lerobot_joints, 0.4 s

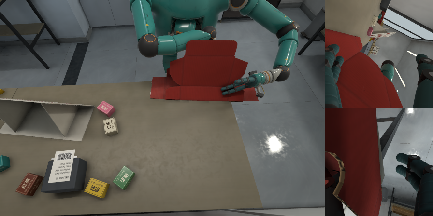R joints 108 16 -84 114 -127 82 123, 341 157 804, 33 26 -91, -94 1 -34, 60, tips 0 -39 146, 12 37 147, -12 38 147. L joints 32 69 -15 103 -27 47 -68, 495 192 913, 28 -96 -8, 38 3 93, 126, tips 0 75 146, 12 -74 146, -12 -71 148. Torso joints 399. Base. Camera 959 -72 1491, -51 -6 -86, -5 100 -4
{"right_j1.pos": 107.5, "right_j2.pos": 15.8, "right_j3.pos": -84.3, "right_j4.pos": 114.0, "right_j5.pos": -126.5, "right_j6.pos": 82.3, "right_j7.pos": 122.9, "right_grip.pos": 47, "right_thumb_x.pos": 0.0, "right_thumb_y.pos": -39.1, "right_thumb_z.pos": 145.8, "right_index_x.pos": 11.5, "right_index_y.pos": 37.5, "right_index_z.pos": 146.9, "right_middle_x.pos": -11.5, "right_middle_y.pos": 37.8, "right_middle_z.pos": 146.9, "left_j1.pos": 32.3, "left_j2.pos": 68.8, "left_j3.pos": -15.5, "left_j4.pos": 102.6, "left_j5.pos": -27.2, "left_j6.pos": 47.1, "left_j7.pos": -67.8, "left_grip.pos": 100, "left_thumb_x.pos": 0.0, "left_thumb_y.pos": 74.8, "left_thumb_z.pos": 145.9, "left_index_x.pos": 11.5, "left_index_y.pos": -74.3, "left_index_z.pos": 146.4, "left_middle_x.pos": -11.5, "left_middle_y.pos": -71.0, "left_middle_z.pos": 147.5, "t1.pos": 399.2, "forward.pos": 0.0, "left.pos": 0.0, "turn_left.pos": 0.0}

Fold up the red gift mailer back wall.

{"right_j1.pos": 106.7, "right_j2.pos": 16.0, "right_j3.pos": -84.4, "right_j4.pos": 112.5, "right_j5.pos": -125.1, "right_j6.pos": 80.7, "right_j7.pos": 121.1, "right_grip.pos": 36, "right_thumb_x.pos": 0.0, "right_thumb_y.pos": -32.2, "right_thumb_z.pos": 146.3, "right_index_x.pos": 11.5, "right_index_y.pos": 37.8, "right_index_z.pos": 146.9, "right_middle_x.pos": -11.5, "right_middle_y.pos": 38.2, "right_middle_z.pos": 147.0, "left_j1.pos": 38.4, "left_j2.pos": 70.4, "left_j3.pos": -21.4, "left_j4.pos": 98.6, "left_j5.pos": -25.9, "left_j6.pos": 48.6, "left_j7.pos": -57.4, "left_grip.pos": 100, "left_thumb_x.pos": 0.0, "left_thumb_y.pos": 74.8, "left_thumb_z.pos": 145.9, "left_index_x.pos": 11.5, "left_index_y.pos": -73.4, "left_index_z.pos": 146.3, "left_middle_x.pos": -11.5, "left_middle_y.pos": -92.3, "left_middle_z.pos": 136.2, "t1.pos": 398.4, "forward.pos": 0.0, "left.pos": 0.0, "turn_left.pos": 0.0}
